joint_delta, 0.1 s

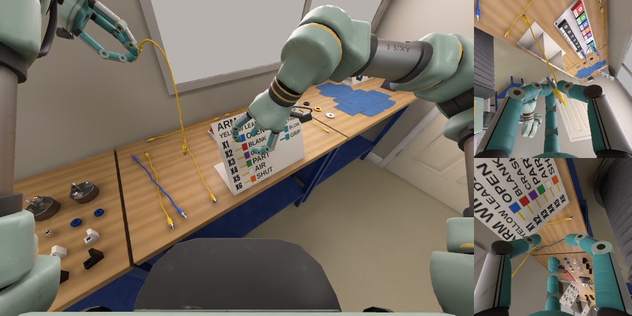R joints 110 33 -84 119 -108 91 86, 441 -35 304, 24 34 -91, -91 42 -8, 45, tips 0 -30 147, 26 16 147, -26 15 147. L joints 135 -4 119 61 21 145 -77, 571 259 476, 21 -61 -76, 95 33 0, 7, tips 0 15 146, 7 -7 142, -5 -8 142. Torso joints 392. Base. Head 0 46. Camera 110 -1 578, 69 0 -72, 0 -100 0

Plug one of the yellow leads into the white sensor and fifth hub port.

R501499500501500501501499i500500500m500500500 L502500500502499500499499t500478487i483514485m517514486 B495494552
